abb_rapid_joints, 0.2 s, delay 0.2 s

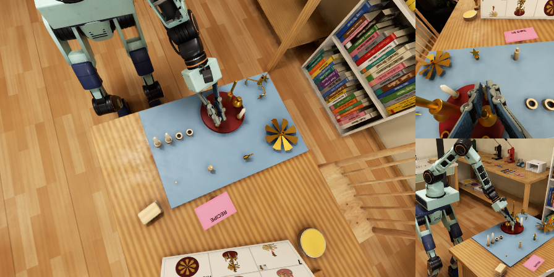R joints -16 45 26 120 44 -39 143, 540 307 101, 68 20 -70, 28 -96 0, 11. Torso joints 346. Base. Camera 737 123 701, -22 19 -96, 36 93 10
MoveAbsJ [-15.9,44.7,25.9,120.2,44.0,-38.9,142.8], vmax, fine, tool0;
g_MoveTo 11.4;
Set_torso [345.6];
Set_base [0.0,0.0,0.0];

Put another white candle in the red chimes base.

MoveAbsJ [-15.9,44.8,25.9,120.3,43.9,-39.1,142.8], vmax, fine, tool0;
g_MoveTo 25.6;
